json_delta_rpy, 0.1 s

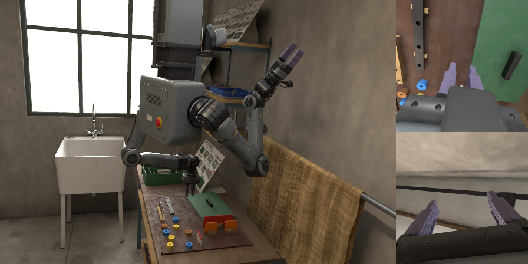R 394 -307 963, 26 -46 85, 53 80 27, 94. L 274 204 105, 0 0 -100, 96 -29 0, 24. Base. Camera -662 -1129 914, 57 78 -25, 82 -57 8

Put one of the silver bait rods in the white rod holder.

{"base": {"forward": -7.6, "left": 3.0, "turn_left": 0.0}}
